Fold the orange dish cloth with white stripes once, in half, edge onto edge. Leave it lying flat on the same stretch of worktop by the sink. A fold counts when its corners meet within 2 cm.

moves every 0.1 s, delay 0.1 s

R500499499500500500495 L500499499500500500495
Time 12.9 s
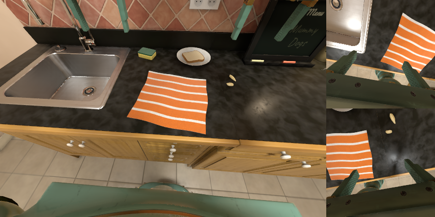C555 R568538335500600501600500492110e608504277 L462537343500600500600500493110e412502295

R497503494500497500500 L501503495500504500500
R492509487500492500491 L503509489500510500488
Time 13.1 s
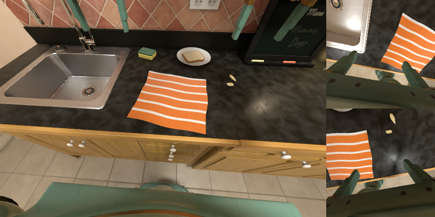C555 R568538334500600501600500493105e608504277 L462537343500600500600500493105e412501294

R486515479500486500500 L504516483500517500500
R481520472500481500488 L506521477500523500489
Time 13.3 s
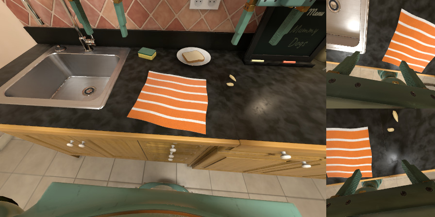C555 R566541331500600501600500501097e610505277 L463539340500600500599500483096e411503294

R478526466500477500500 L507527473500528500500
R476530463499474500488 L508531470500531500488
